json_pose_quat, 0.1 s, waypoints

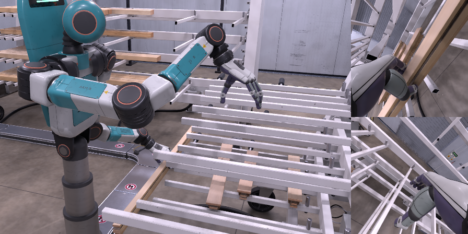R 625 15 665, 0 0 -100, 100 0 0, 93, tips 15 -10 122, 21 103 119, 4 105 123, -13 105 119, -28 101 98. L 197 515 99, 18 29 -94, -98 13 -15, 25, tips 18 -28 122, 22 -69 122, 4 -67 123, -13 -65 120, -27 -66 108. Camera 745 -1036 1008, -28 89 -36, 95 31 1
{"right": {"position": [0.625, 0.015, 0.665], "rotation": [0.000, -0.707, -0.707, 0.001], "gripper": 0.093, "thumb": [0.015, -0.010, 0.122], "index": [0.021, 0.103, 0.119], "middle": [0.004, 0.105, 0.123], "ring": [-0.013, 0.105, 0.119], "little": [-0.028, 0.101, 0.098]}, "left": {"position": [0.197, 0.515, 0.099], "rotation": [0.168, -0.660, 0.731, 0.046], "gripper": 0.025, "thumb": [0.018, -0.028, 0.122], "index": [0.022, -0.069, 0.122], "middle": [0.004, -0.067, 0.123], "ring": [-0.013, -0.065, 0.120], "little": [-0.027, -0.066, 0.108]}}

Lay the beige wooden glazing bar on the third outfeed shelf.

{"right": {"position": [0.624, 0.014, 0.666], "rotation": [0.000, -0.707, -0.707, 0.000]}, "left": {"position": [0.187, 0.517, 0.138], "rotation": [0.172, -0.661, 0.729, 0.040], "gripper": 0.011, "thumb": [0.019, -0.070, 0.098], "index": [0.021, -0.048, 0.116], "middle": [0.005, -0.054, 0.117], "ring": [-0.012, -0.061, 0.118], "little": [-0.027, -0.065, 0.108]}}
